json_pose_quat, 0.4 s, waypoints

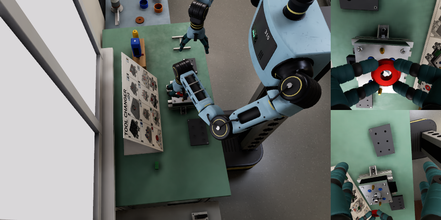R 301 -235 1030, 3 13 -99, -98 20 0, 112, tips 19 -66 131, 19 66 131, -19 66 131, -19 -66 131. L 385 -16 961, 0 0 -100, 100 6 0, 18, tips 19 17 108, 19 -17 108, -19 -17 108, -19 18 108. Base. Camera 482 579 2106, -1 -41 -91, -100 8 -2
{"right": {"position": [0.301, -0.235, 1.030], "rotation": [0.054, -0.631, 0.773, 0.043], "gripper": 0.112, "thumb": [0.019, -0.066, 0.131], "index": [0.019, 0.066, 0.131], "middle": [-0.019, 0.066, 0.131], "ring": [-0.019, -0.066, 0.131]}, "left": {"position": [0.385, -0.016, 0.961], "rotation": [0.003, -0.686, -0.727, 0.000], "gripper": 0.018, "thumb": [0.019, 0.017, 0.108], "index": [0.019, -0.017, 0.108], "middle": [-0.019, -0.017, 0.108], "ring": [-0.019, 0.018, 0.108]}, "base": [0.000, 0.000, 0.000]}

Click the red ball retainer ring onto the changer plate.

{"right": {"position": [0.301, -0.234, 1.030], "thumb": [0.019, -0.067, 0.131]}, "left": {"position": [0.382, -0.051, 0.954], "rotation": [-0.001, -0.699, -0.715, 0.001], "gripper": 0.004, "thumb": [0.019, 0.013, 0.105], "index": [0.019, -0.011, 0.104], "middle": [-0.019, -0.011, 0.104], "ring": [-0.019, 0.011, 0.104]}}
